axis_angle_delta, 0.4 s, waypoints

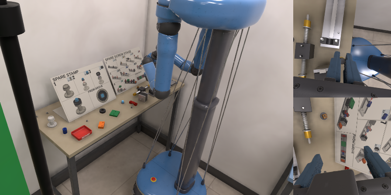R 503 -153 1027, 48 7 -88, 84 26 48, 94. L 328 -42 982, 0 -43 -90, -100 0 0, 13. Base. Camera -575 1133 1782, 54 -66 -53, -74 -67 8

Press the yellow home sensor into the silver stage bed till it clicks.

right position: 0.0 0.1 0.0; rotation: -0.97 0.24 -0.10 0.1
left position: 0.0 0.1 0.0; rotation: -0.07 -0.04 -1.00 0.7; gripper: 0.0
base: 1.2 -7.5 1.8
